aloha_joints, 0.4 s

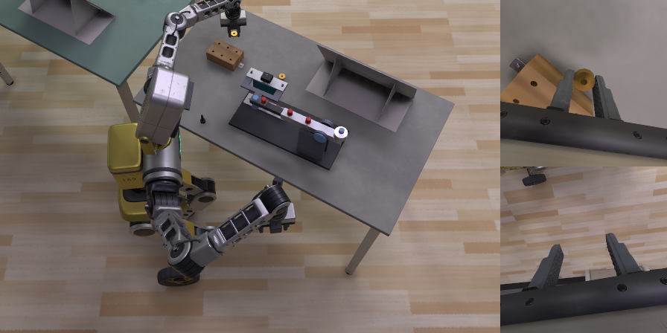R joints 157 52 -128 82 -56 115 -66, 379 -360 430, 0 0 -100, 100 0 0, 59. L joints 102 81 -120 51 -77 78 56, 347 679 71, 0 0 -100, 100 -4 0, 27. Torso joints 359. Base. Camera 276 -843 1826, 4 44 -90, 99 -10 -1
[1.781, 1.405, -2.088, 0.882, -1.343, 1.353, 0.973, 0.24, 2.744, 0.911, -2.229, 1.424, -0.976, 2.000, -1.156, 0.54, 0.359, 0.000, 0.000, 0.000]

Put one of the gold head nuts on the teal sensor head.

[1.957, 1.455, -1.980, 1.221, -1.516, 1.565, 1.351, 0.15, 2.744, 0.911, -2.229, 1.423, -0.976, 2.000, -1.157, 0.54, 0.359, 0.000, 0.000, 0.000]
